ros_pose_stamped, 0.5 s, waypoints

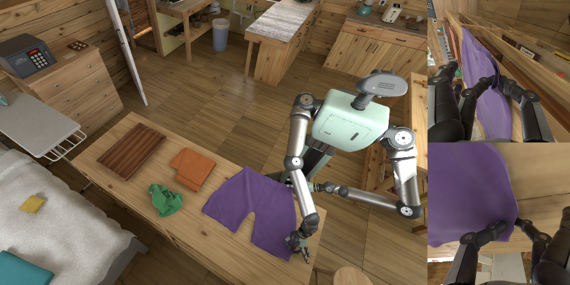R 664 51 19, 37 -3 -93, 8 100 0, 8, tips 0 6 135, 23 103 128, 0 32 148, -23 105 127. L 298 -60 27, 21 -79 -57, -15 55 -82, 0, tips 0 8 145, 23 -78 145, 0 -9 148, -23 -78 145. Base. Camera 1087 -245 1312, -52 -30 -80, -52 86 2
right_pose: {position: {x: 0.6642, y: 0.0505, z: 0.0191}, orientation: {x: 0.037, y: 0.981, z: -0.008, w: 0.191}}
right_gripper: {position: 0.0084}
right_thumb: {thumb_x: 0.0000, thumb_y: 0.0060, thumb_z: 0.1351}
right_index: {index_x: 0.0230, index_y: 0.1034, index_z: 0.1279}
right_middle: {middle_x: 0.0000, middle_y: 0.0320, middle_z: 0.1475}
right_ring: {ring_x: -0.0230, ring_y: 0.1050, ring_z: 0.1269}
left_pose: {position: {x: 0.2984, y: -0.0597, z: 0.0271}, orientation: {x: -0.117, y: 0.879, z: -0.458, w: 0.061}}
left_gripper: {position: 0.0000}
left_thumb: {thumb_x: 0.0000, thumb_y: 0.0077, thumb_z: 0.1453}
left_index: {index_x: 0.0230, index_y: -0.0776, index_z: 0.1448}
left_middle: {middle_x: 0.0000, middle_y: -0.0088, middle_z: 0.1482}
left_ring: {ring_x: -0.0230, ring_y: -0.0775, ring_z: 0.1450}
base: {forward: 0.0000, left: 0.0000, turn_left: 0.000}

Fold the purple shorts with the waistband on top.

right_pose: {position: {x: 0.6641, y: 0.0491, z: 0.0204}, orientation: {x: 0.037, y: 0.981, z: -0.011, w: 0.191}}
right_gripper: {position: 0.0049}
right_thumb: {thumb_x: 0.0000, thumb_y: 0.0071, thumb_z: 0.1344}
right_index: {index_x: 0.0230, index_y: 0.1027, index_z: 0.1287}
right_middle: {middle_x: 0.0000, middle_y: 0.0301, middle_z: 0.1471}
right_ring: {ring_x: -0.0230, ring_y: 0.1055, ring_z: 0.1264}
left_pose: {position: {x: 0.2985, y: -0.0604, z: 0.0270}, orientation: {x: -0.122, y: 0.879, z: -0.457, w: 0.059}}
left_thumb: {thumb_x: 0.0000, thumb_y: -0.0155, thumb_z: 0.1320}
left_index: {index_x: 0.0230, index_y: -0.0782, index_z: 0.1448}
left_middle: {middle_x: 0.0000, middle_y: 0.0284, middle_z: 0.1246}
left_ring: {ring_x: -0.0230, ring_y: -0.0776, ring_z: 0.1450}
base: {forward: 0.0000, left: -0.0006, turn_left: 0.000}
